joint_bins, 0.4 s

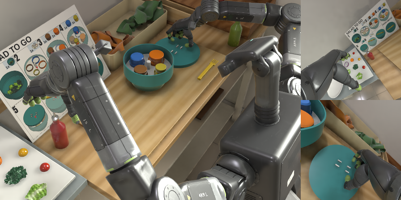R joints 141 64 -117 102 -94 62 -144, 579 -328 47, 0 0 -100, 100 6 0, 33, tips 16 13 111, 16 80 112, 6 44 75, -10 40 66, -21 39 59. L joints 5 129 46 75 117 -90 14, 470 398 334, 0 0 -100, -100 0 0, 96, tips 15 12 123, 21 -106 124, 4 -106 125, -13 -107 122, -28 -104 102. Torso joints 129. Base. Camera -46 742 962, 41 -57 -71, -80 -60 2

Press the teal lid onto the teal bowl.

120 130 125 131 120 119 132 55 128 133 127 128 123 127 128 128 128 128 128 128 128 128 128 128 128 128 128 128 128 128 255 128 128 128 128 128 128 128 128 128 128 128 128 128 128 128 129 128 128 128
